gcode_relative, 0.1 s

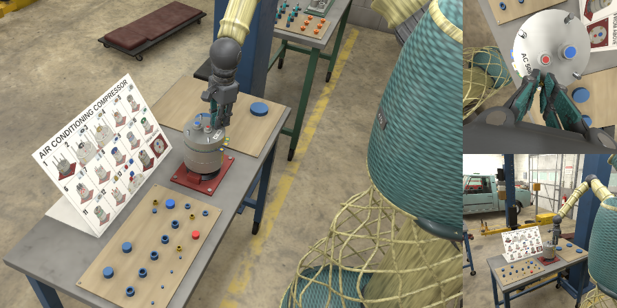R 583 -218 191, 1 1 -100, 58 -81 0, 12. Camera 567 762 991, -2 -72 -69, -100 -4 7

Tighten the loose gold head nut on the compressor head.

G91 G1 X-0.7 Y-0.2 Z0.0 A-0.1 B0.0 C-10.9 S0.2
